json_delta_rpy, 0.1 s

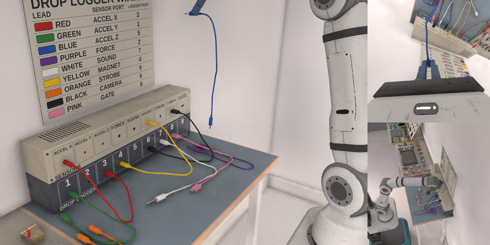R 581 -138 1244, 44 27 -86, -53 85 0, 10. Camera -14 752 1340, 54 -75 -39, -81 -58 0

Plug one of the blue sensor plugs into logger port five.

{"arm": {"position": {"x": -12.6, "y": 4.1, "z": -0.1}, "rotation": {"roll": 0.3, "pitch": -0.3, "yaw": 1.4}, "grip": 0.00}}
